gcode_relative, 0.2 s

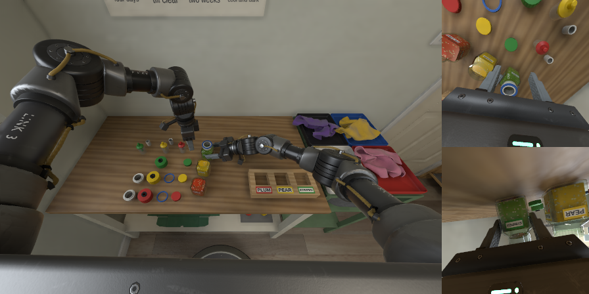R 596 63 47, 17 88 -44, -98 19 0, 58. L 584 144 128, 0 0 -100, 97 23 0, 59. Base. Camera 126 2 678, 62 1 -79, 2 -100 0

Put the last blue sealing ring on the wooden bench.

T1 G91 G1 X0.0 Y0.0 Z0.0 A0.0 B0.0 C0.0 S44.6
T2 G91 G1 X7.0 Y-35.2 Z-0.4
